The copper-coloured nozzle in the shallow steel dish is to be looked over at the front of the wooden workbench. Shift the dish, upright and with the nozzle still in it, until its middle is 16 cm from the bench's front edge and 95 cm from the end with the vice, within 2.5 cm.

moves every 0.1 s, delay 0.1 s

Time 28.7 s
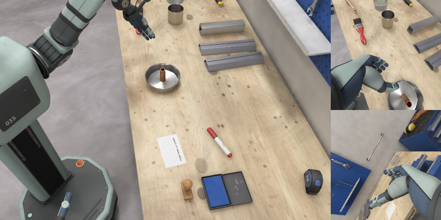C552 R459645298554486583581535453081t513490603i518589604m503590605r489590602e344628282 L483690496562568461513443419051t512493604i518428605m503428605r489428602e452602442

hold
hold
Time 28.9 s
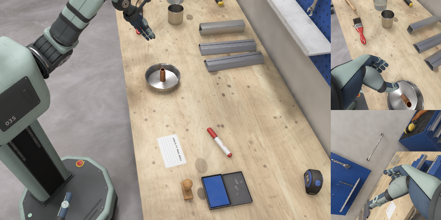C552 R459645298554486583581535453081t513490603i518589604m503590605r489590602e344628282 L484690496562568461513443419051t512493604i518428605m503428605r489428602e452602442

hold
hold
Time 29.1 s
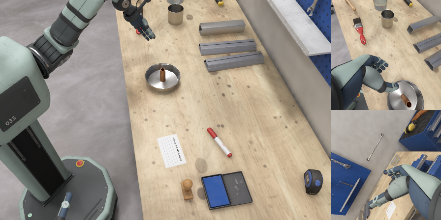C552 R459645298554486583581535453081t513490603i518589604m503590605r489590602e344628282 L484690496562568461513443419051t512493604i518428605m503428605r489428602e452602442

hold
hold
